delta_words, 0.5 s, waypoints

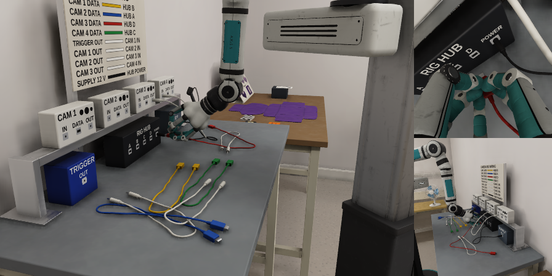R -117 330 1166, -76 61 23, 58 79 -18, 15, tips 0 -12 140, 8 -2 139, 15 9 142, -14 9 142, -8 -3 139. Base. Camera 401, 0 29 96, 100 0 0

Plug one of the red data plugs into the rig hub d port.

R left 38 down 14 away 11 tipaway 0 close 14t500502499i495501497m487494493r512494494l505502497 B500500500
